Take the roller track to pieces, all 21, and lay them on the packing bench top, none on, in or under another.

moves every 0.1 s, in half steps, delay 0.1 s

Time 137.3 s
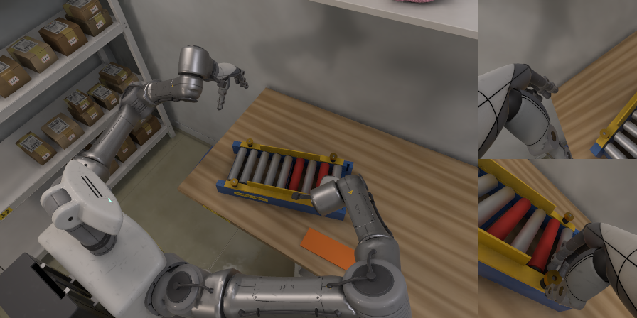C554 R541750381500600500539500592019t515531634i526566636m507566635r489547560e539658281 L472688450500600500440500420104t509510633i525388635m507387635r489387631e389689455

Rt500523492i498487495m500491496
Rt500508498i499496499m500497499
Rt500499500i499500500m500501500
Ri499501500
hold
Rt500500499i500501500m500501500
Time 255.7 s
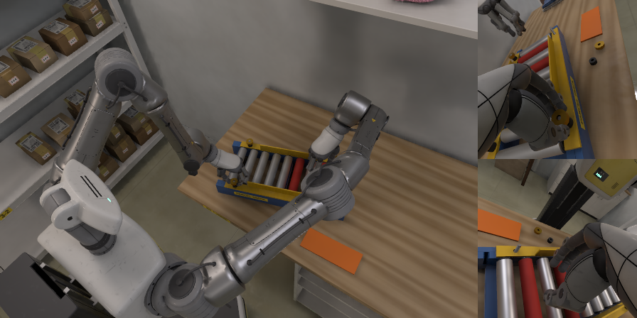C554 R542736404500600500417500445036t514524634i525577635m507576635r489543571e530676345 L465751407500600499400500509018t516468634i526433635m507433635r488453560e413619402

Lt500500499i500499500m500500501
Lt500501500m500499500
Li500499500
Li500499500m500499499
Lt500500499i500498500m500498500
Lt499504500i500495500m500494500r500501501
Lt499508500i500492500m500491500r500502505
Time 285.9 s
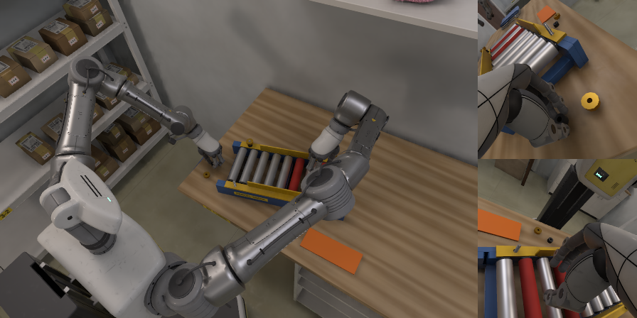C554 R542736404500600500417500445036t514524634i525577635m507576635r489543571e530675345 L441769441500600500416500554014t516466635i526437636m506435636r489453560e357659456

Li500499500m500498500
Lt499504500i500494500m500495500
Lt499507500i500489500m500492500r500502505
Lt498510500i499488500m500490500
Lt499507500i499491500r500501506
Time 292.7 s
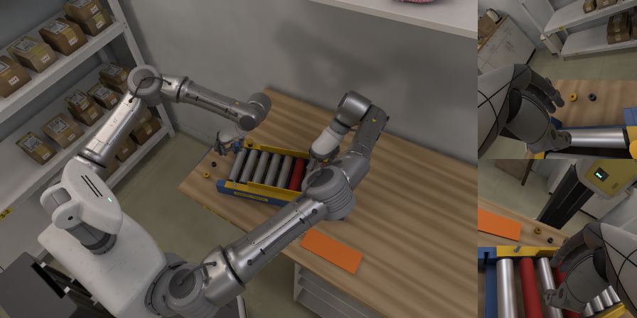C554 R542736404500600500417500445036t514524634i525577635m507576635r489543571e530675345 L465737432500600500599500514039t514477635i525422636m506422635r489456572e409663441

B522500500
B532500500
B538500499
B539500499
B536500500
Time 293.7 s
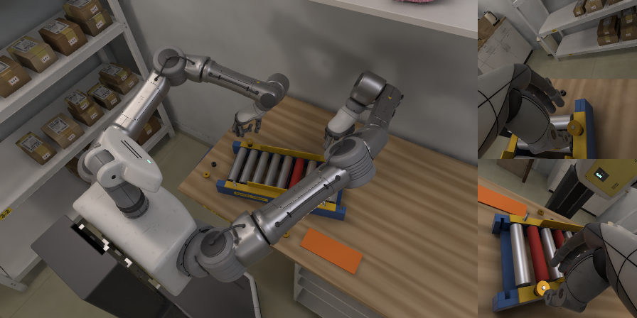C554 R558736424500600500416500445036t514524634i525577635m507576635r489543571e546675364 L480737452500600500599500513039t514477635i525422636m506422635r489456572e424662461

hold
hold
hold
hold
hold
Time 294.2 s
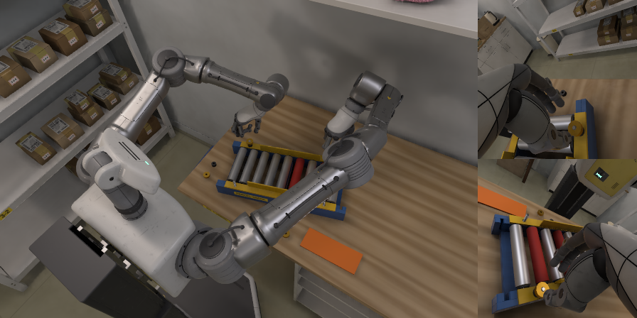C554 R558737425500600500416500445036t514524634i525577635m507576635r489543571e545675365 L480737452500600500599500513039t514477635i525422636m506422635r489456572e425663461

hold
hold
Lt500499500i500501500
L496502499500506500500t500503500i500498500m500497500
L497504497500512500500
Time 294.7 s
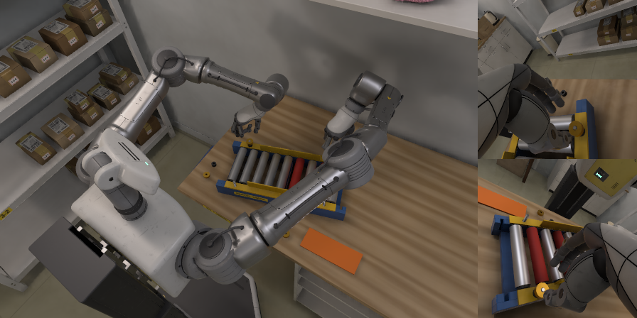C554 R558737424500600500416500445036t514524634i525577635m507576635r489543571e545675365 L480737452500600500599500512039t514477635i525422636m506421635r489456572e425663461

L497508497500522500500
L497512497500530500500
L496516499500534500500
L494516500500534500500e503508500
L494514500501534499500
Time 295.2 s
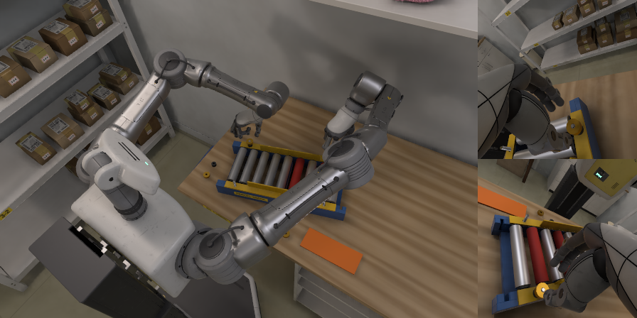C554 R558736424500600500416500445036t514524634i525577635m507576635r489543571e545675365 L480741452499600500599501486044t514479635i525420636m506419636r489456572e425665461

L497514500501534499500
L497514497500534500500e504498496
L496514499500534500500
L496512499500530500500
L496514499501524499500e493528513
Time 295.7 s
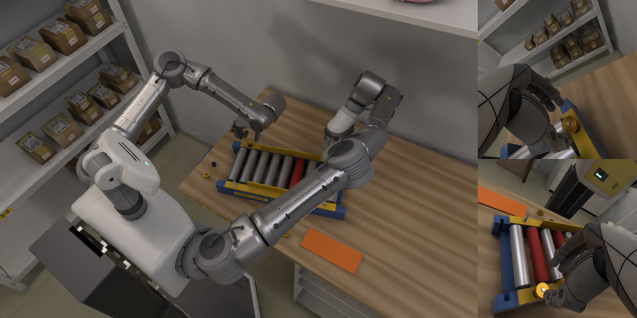C554 R558736424500600500416500445036t514524634i525577635m507576635r489543571e545676365 L480745452500600500590500456044t514480635i525420636m506419636r489456572e425665461

L497510500501516499500e493538516
L497508500
L497504500500502500500
Le500514503
hold
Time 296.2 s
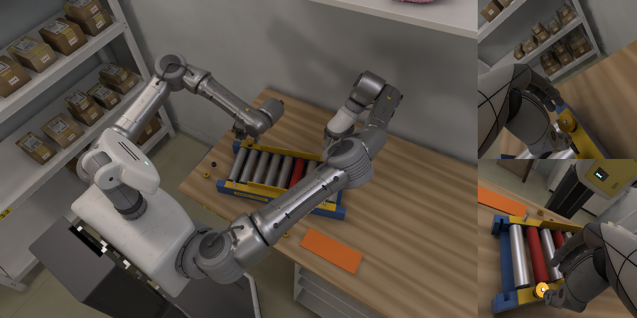C554 R558736424500600500416500445036t514524634i525577635m507576635r489543571e545675365 L480747452500600500586500450044t514480635i525420636m506419636r489456572e424669463

hold
L496500499t501497500i500502500m500502500
L496504499t501495499
L497508500t501491498i500504499m500504499r500500498
L499512499t500499500i500501500m500501500r500501500
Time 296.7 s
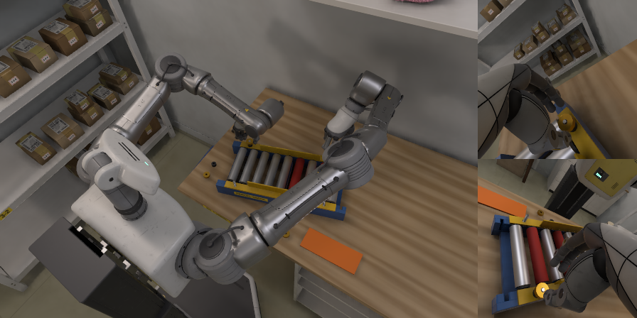C554 R558736424500600500416500445036t514524634i525577635m507576635r489543571e545676365 L480748452500600500586500450038t514476634i525421636m506421635r489456571e424670464

L499514499m500501500
L497512500r500500501
L497508500
L497504500
L497502500
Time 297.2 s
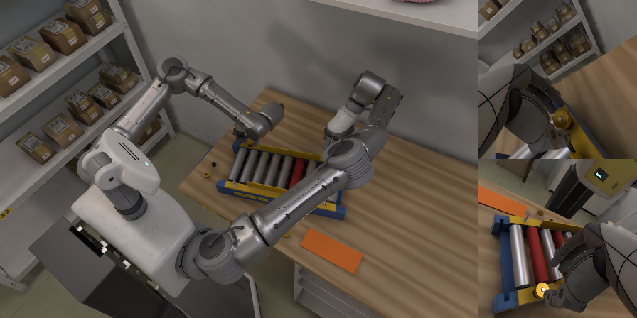C554 R558736424500600500416500445036t514524634i525577635m507576635r489543571e545676365 L480751452500600500586500450037t514476634i525422636m506422635r489457572e424673464

hold
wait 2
Lt501496500i500504500m500503500
Lt501495500i500505500m500505500
Lt501495500i500506500
Lt501496500i500506500m501505500
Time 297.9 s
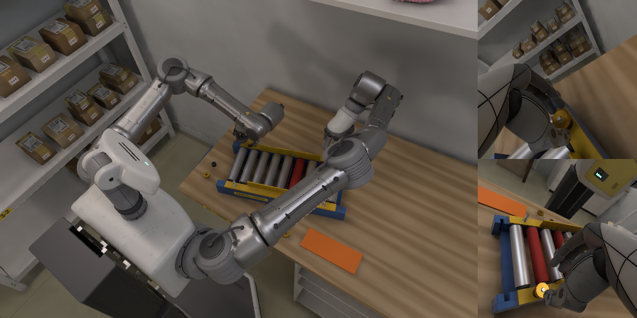C554 R558736424500600500416500445036t514524634i525577635m507576635r489543571e545676365 L480751452500600500587500450031t515472634i525425636m506425635r489457572e424673464

Lt500499500i500506500m501505500
Lt500501500i500506500m500505500
Li500503500m500505500
Li500500499m500505500
L499498499500492500500t501493499i499505499m500502499e508492494
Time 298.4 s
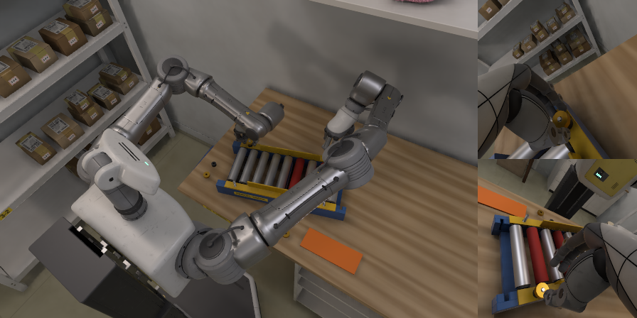C554 R558736424500600500416500445036t514524634i525577635m507576635r489543571e545676365 L480751452500600500587500450023t515472634i526432636m507433636r489457572e424673464

L499498499500476500500t502481495i499510497m499507496r500500497e514478485
L499498499500454500500t502476493i498513496m499510495
L499498499499432499500t502478493r500500497e513504493
L499498499499420499500t502477492i497513495m500511495r500500497
L499498499500418500500t502474491i497515495m500513495r500500497
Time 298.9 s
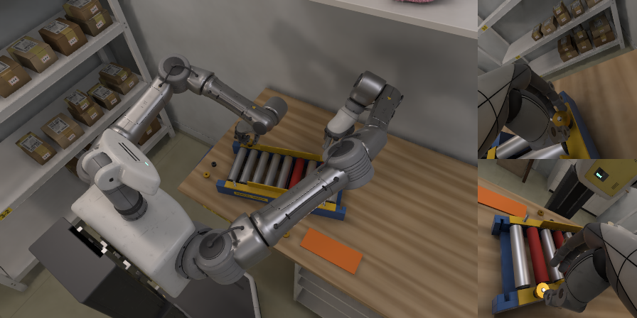C554 R558736424500600500416500445036t514524634i525577635m507576635r489543571e545675365 L480752452500600500598500479019t515469634i526434636m507433635r489457568e426670462

L499498499500418500500t502472490i497517494m499514494r500500497e495514506
L497498500500416500500t503470489r500499497
L497498500499416499500t503470489r500499497e479508516
L497498500499418499500t502470489i497518494r500499497
L497498500499418499500t502470489
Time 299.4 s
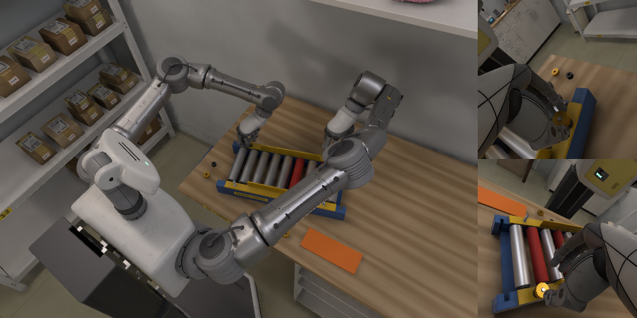C554 R558736424500600500416500445036t514524634i525577635m507576635r489543571e545675365 L480751452500600501585500553018t515469634i526434636m506434635r489456563e423672464

L497498500499416499500t502470489r500499498
L497498500499416499500t502470488i497517493
L497498500500418497500t502470489r500498499e440492526
L496498502500418497500t502470488
L496498502499416499500t502470489e434480520
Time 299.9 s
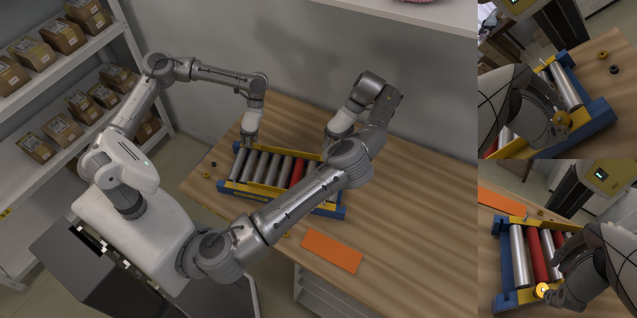C554 R558736424500600500416500445036t514524634i525577635m507576635r489543571e545675365 L480751452499600500526500597018t515469634i526434636m506434635r489454560e410671472

L496498502499416499500t502470489
L497500500501416499500t502470489
L496500499501418499500t502470489
L496500499500418497500t502470488e460442490
L496500499500416497500t502470488
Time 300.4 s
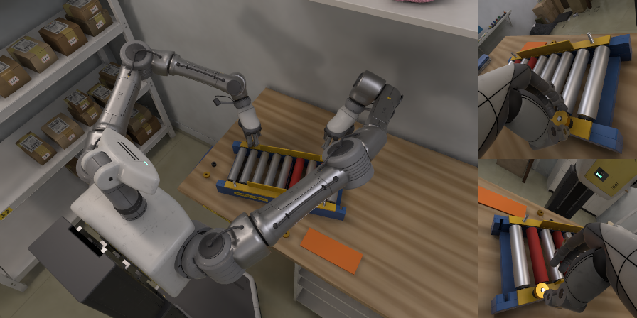C554 R558736424500600500416500445036t514524634i525577635m507576635r489543571e545676365 L480751452499600500445499584018t515468634i527434636m506434635r489453560e392658474

L497500497501416499500t502470488
L497500494501418499500t501470489i496518493
L497500494500418500500t501470489
L496500496501426501500t501469489i496516494m500512495
L494498497504442501500t501469488i497516494
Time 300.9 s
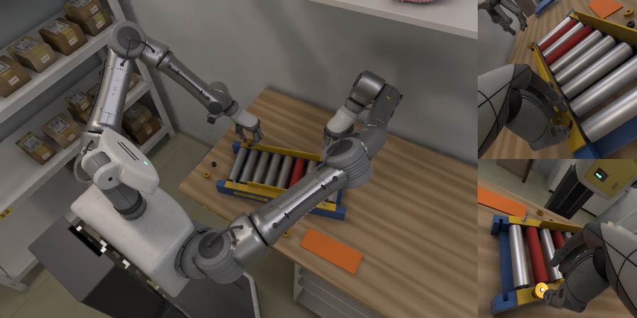C554 R558736425500600500416500445036t514524634i525577635m507576635r489543571e545676365 L480751452500600498404500530018t515469634i526435635m506435635r489453560e402633457

L494498497504464501500t501469488
L494500497503484500500t501469488
Lt501469488
Lt501470488
Lt501470488
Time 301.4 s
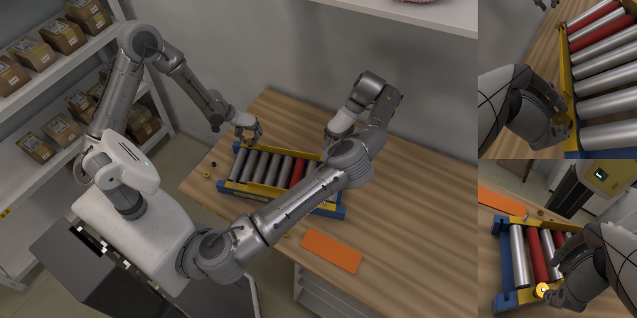C554 R558736424500600500416500445036t514524634i525577635m507576635r489543571e545676365 L480751452501600499400501500018t515469634i527435635m506434635r489453560e417624440

Lt500484495i498509497m500507497
Lt500500501i500500501m500501500
Lt500501500i500499500m500499500
hold
L496500499t500500499i500499499m500499499
hold
Lt499504500i500495500m500495500
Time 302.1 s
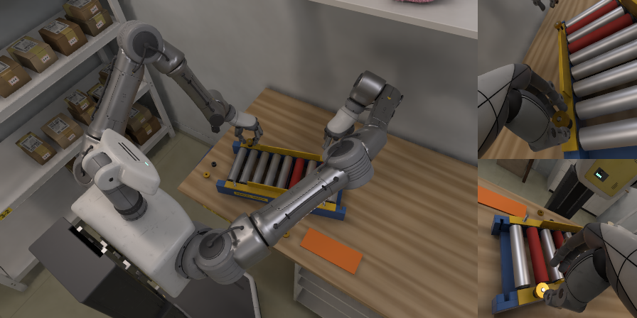C554 R558736424500600500416500445036t514524634i525577635m507576635r489543571e545676365 L480751452500600500400500500023t515471634i527432636m506432635r489453560e417624440

Lt499507500i499489500m500491500r500502505
Lt499506500m500491500
Lt500502500i499495500m501495500r500501506
Lm501499500r500501506
Li500501500
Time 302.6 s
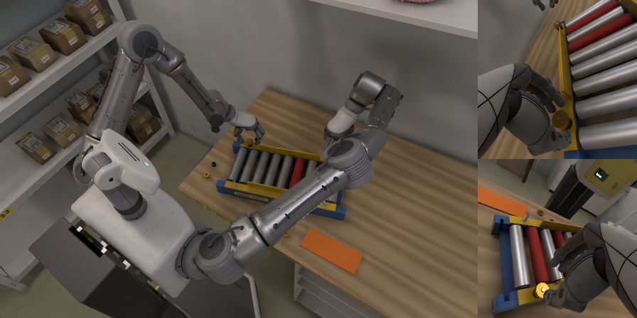C554 R558736424500600500416500445036t514524634i525577635m507576635r489543571e545676365 L480751452500600500400500500039t514477634i526422636m507422635r489455567e417624440

L497498497500512500500r500501503
L497500497500530500500
L497500497500554500500
L498500496499576499500r500500501e367614652
L497498503499588499500e363666657
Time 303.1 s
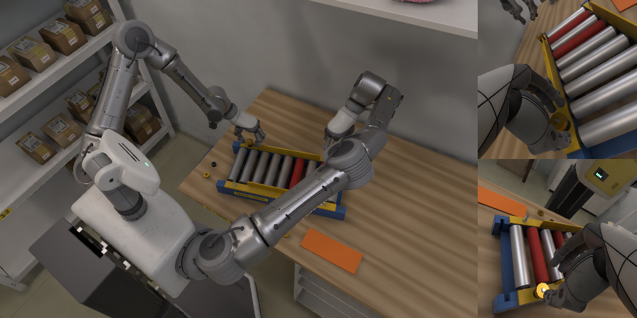C554 R558736424500600500416500445036t514524634i525577635m507576635r489543571e545676365 L480752451499600500404499529038t514477634i526423636m507422635r489456571e409628450

L495496511500594497500e403682623
L493496507499598499500
L496496496497600500500e521626536
L498498493497600500500m500498501
L501498493499602501500e583564493
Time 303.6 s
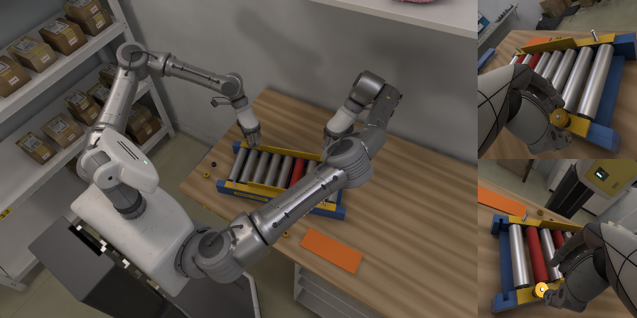C554 R558736425500600500416500445036t514524634i525577635m507576635r489543571e546675365 L479751453500600501460499592038t514477634i526423636m507423635r489456572e391665476

L501500496499602501500
L501500496499600501500e597534473
L500500494500600503500
L501496496501602501500e588512462
L500498494501600501500e579500459
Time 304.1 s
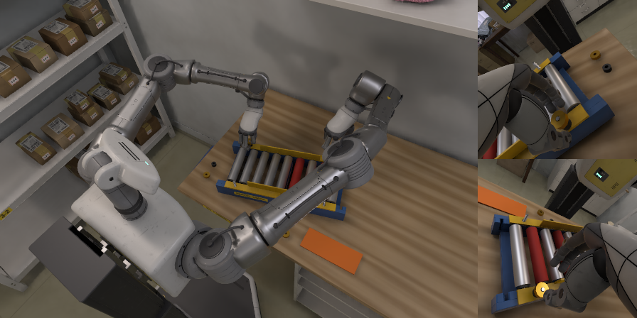C554 R558736425500600500416500445036t514524634i525577635m507576635r489543571e545675365 L480751452501600499549500587038t514477634i526423636m507422636r489456572e410676472

L500500494501600501500
L500500494503602503500e553502467
L501498496503602500500e546482469
L500498497503600500500e536468471
L497498497503600500500
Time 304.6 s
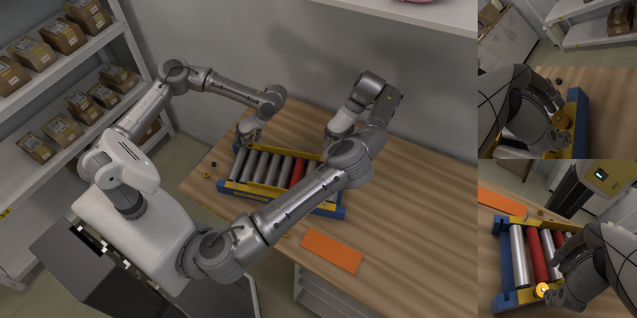C554 R558736424500600500416500445036t514524634i525577635m507576635r489543571e545675365 L480751452501600499600499505038t514477634i526423636m507422636r489456572e426673463

L496498496503594500500e507486493
L498500496503574500500
L498500496501550501500e497504503
L497498497500526500500
hold
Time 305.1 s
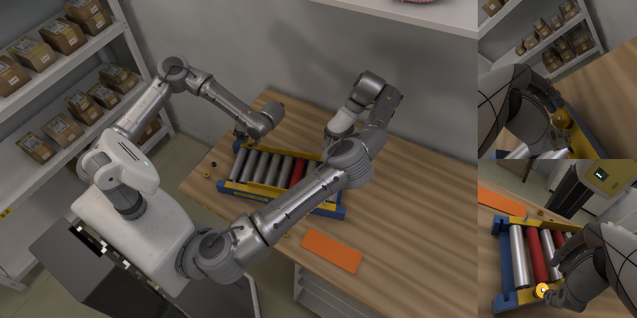C554 R558736424500600500416500445036t514524634i525577635m507576635r489543571e545675365 L480751452499600500587500451038t514477634i526423636m507422636r489456572e425671463

L499500499501500499500
hold
hold
Lt500498500i500503500m500503500
Lt501496500i500506500m500505500
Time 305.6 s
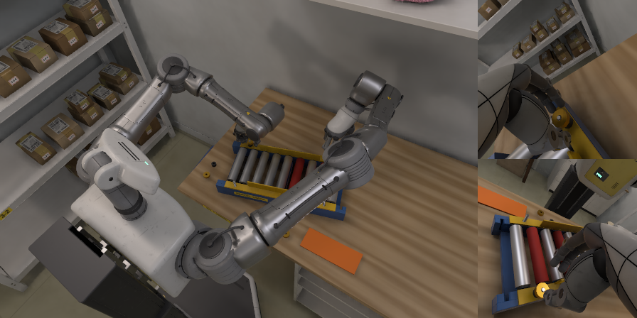C554 R558736424500600500416500445036t514524634i525577635m507576635r489543571e545675365 L480752452500600500586500450037t514476634i526423636m507423636r489456572e425671463

Lm500506500
Lt501496501i500506500m500506500
Li500506500m500506500
Lt501496500i500506500m500506500
Lt501494500i499501500m500501500
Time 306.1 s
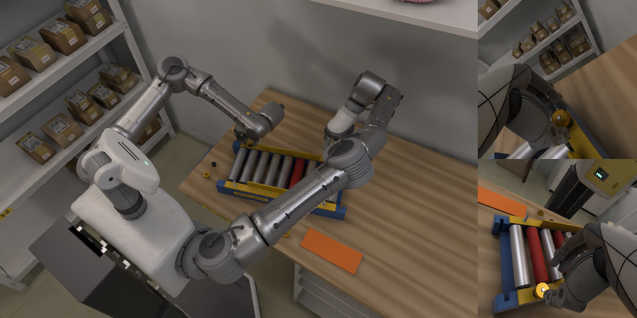C554 R558736424500600500416500445036t514524634i525577635m507576635r489543571e545675365 L480752452500600500586500450024t515471635i526431636m507431636r489456572e425671463

Lm500500499
Lt501490497i499507498m500506497r500500499
Lt502480493i498515496m499513495r500500497
Lt503470488i497520493m499518492
Lt503471488r500500497
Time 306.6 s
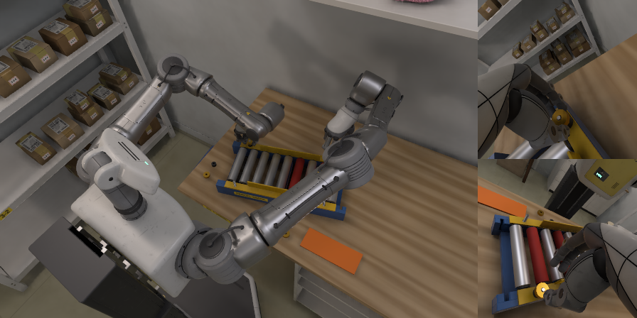C554 R558736424500600500416500445036t514524634i525577635m507576635r489543571e545675365 L480752452500600500586500450019t516468634i526433636m506433635r489456569e425671463

L497498497500494500500t503470488m500515493r500500497
L496496499500478500500t503471489i497517494r500500497e512484487
L497496500500458500500t503471489r500500497e515482484
L497496500500436500500t503470489r500499497
L497496500499424499500t503470488r500499497e507512498
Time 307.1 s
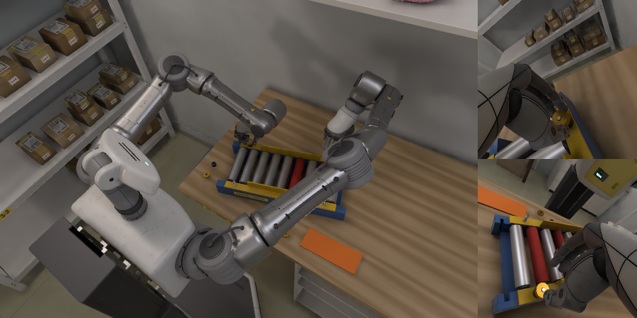C554 R558736424500600500416500445036t514524634i525577635m507576635r489543571e545676365 L480752452500600500595500470018t516468634i527434636m507433635r489456565e427668461

L497496500499418499500t503470488r500499497
L497496500500416500500t503470488e496512507
L497496500500416500500t503470488r500499498
L497496500500416500500t503470488e481508515
L496498502499416499500t503470489r499499499
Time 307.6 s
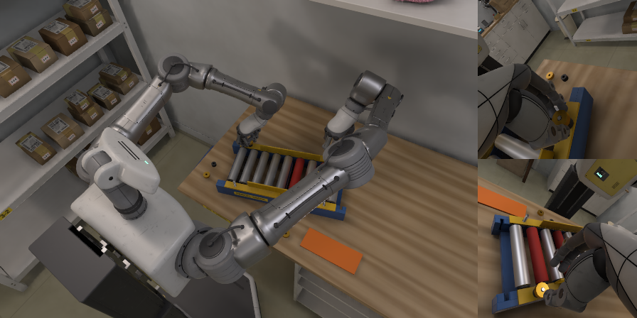C554 R558737424500600500416500445036t514524634i525577635m507576635r489543571e546675365 L480752452500600501587500550018t516468634i527434636m507433635r489454560e424670464

L496498502499416499500t503470488m499515494
L494496500499418499500t503470488
L494498500499418499500t503470488
L494498500499416499500t503470488e443492526
L494498500499416499500t503470488
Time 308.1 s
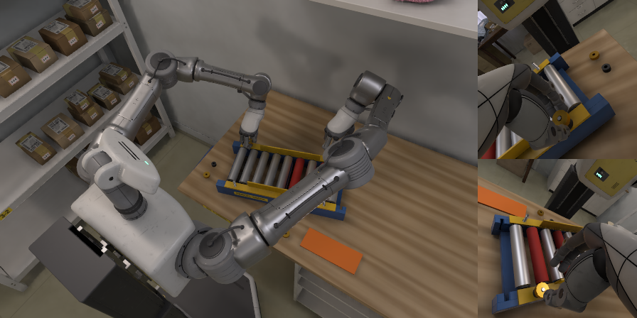C554 R558737424500600500416500445036t514524634i525577635m507576635r489543571e546675365 L480751452500600500528500596018t515468634i527434636m508434635r488454560e411670471

L494498500499416499500t503469488
L494498500500416500500t503469488e424500525
L494498500501416499500t503469488
L494498500500418497500t503469488
L494498500500418497500t503470488e455448496
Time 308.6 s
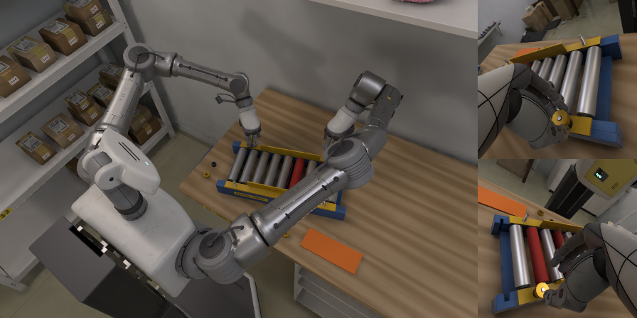C554 R558736424500600500416500445036t514524634i525577635m507576635r489543571e545676365 L480751452499600501461499592018t516468634i527434636m508433635r488454560e396666475

L496498499500416497500t503470488
L496500496501416499500t503470488e513392454
L496500493500418500500t503470488
L496500493500418500500t503469488
L496500496500424500500t503469488i496515494m498514494e628386365
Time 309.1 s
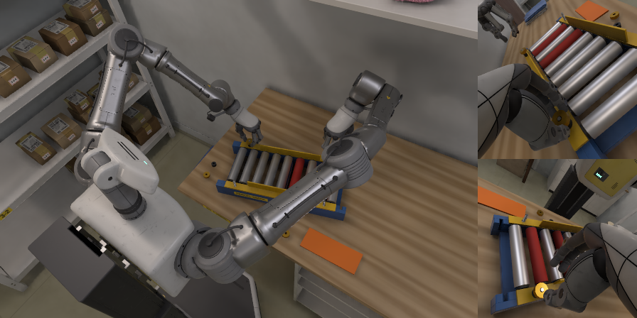C554 R558736425500600500416500445036t514524634i525577635m507576635r489543571e545675365 L480752452500600499408500540018t515469634i527435636m508434635r488454560e395642466

L494498497503438500500t504469488e611430382
L494498497504458501500t504468488m499513494
L496500499504480501500t503469488
L496500499501494501500t503469488
Lt503469488
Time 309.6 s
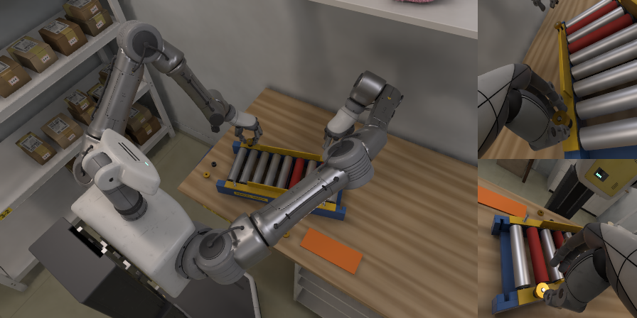C554 R558736424500600500416500445036t514524634i525577635m507576635r489543571e545676365 L480751452501600500400501500018t515468634i526434636m506434635r488454560e417624440

Lt503469488
Lt503470488
Lt502474491i497514495m500511495
Lt501489497i499506498m500505498
Lt500501500i500499500m500501500
Lm500499500
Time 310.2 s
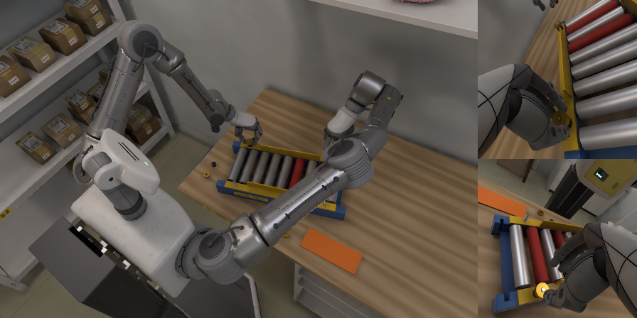C554 R558736424500600500416500445036t514524634i525577635m507576635r489543571e545676365 L480751452500600500400500500020t515469634i526433636m506433636r488454560e417624440

hold
Lt500500499i500499500m500499500
Lt500502500i500498500m500499500
Lt499505500i500493499m500494499r500501502
Lt499508500i499490499m500489499r500501506
Lt499505500i499493500m501492500
Lt500501500r501501506
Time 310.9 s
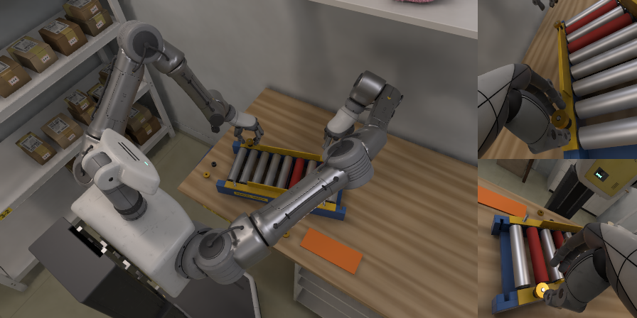C554 R558736424500600500416500445036t514524634i525577635m507576635r489543571e545676365 L480752452500600500400500500034t514475634i526425635m506425635r488455563e417624440

Lr501501505
L497498500500502500500m500501500r500501504
L499498499500516500500
L499498499500536500500r500501501
L497500494500562500500
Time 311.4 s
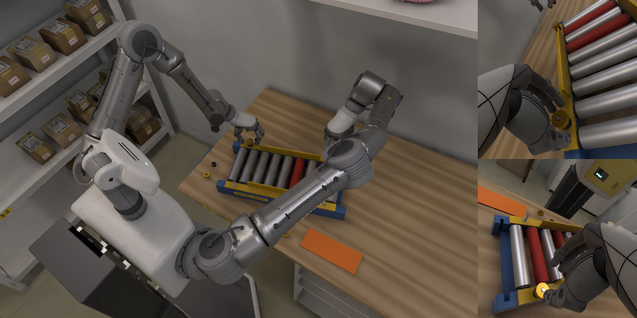C554 R558736424500600500416500445036t514524634i525577635m507576635r489543571e545676365 L480752452500600500400500505038t514476634i525422636m507422635r489456570e416625442

L496500496499580499500r500500501e359634658
L496498507500590497500e367682652
L493494513500596497500e418684610
L493496504499600499500
L498496493497600500500e536614526
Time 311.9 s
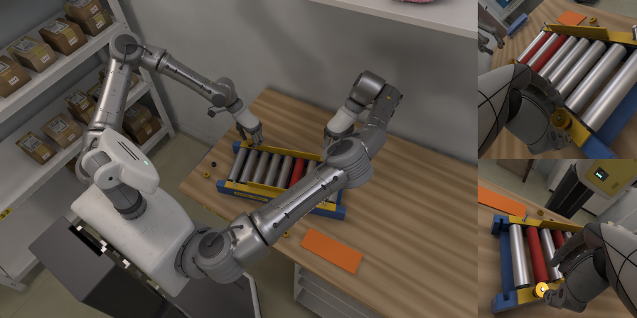C554 R558736425500600500416500445036t514524634i525577635m507576635r489543571e545675365 L480752453499600502428498569036t514476634i525422636m506425635r489456572e390655473

L501498493497600500500
L503498494499600501500e587558489
L500500497499602501500
L501498496500602503500e597530470
L501498496500600503500
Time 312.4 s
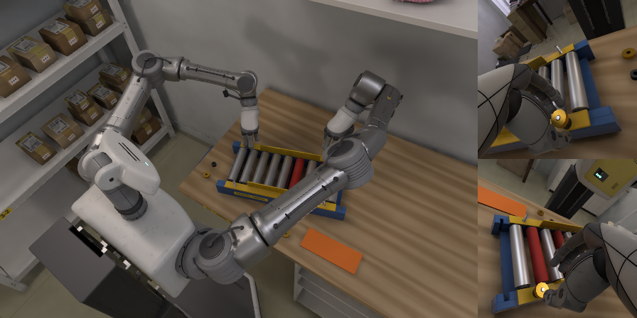C554 R558736424500600500416500445036t514524634i525577635m507576635r489543571e545676365 L480751453501600500511500599038t514476634i525422636m507423635r489456572e403675475

L500496494501600501500e588506462
L500500494501602501500e577498460
L500498494503602503500
L500500494503600503500e556488464
L501498496503600500500e546470466
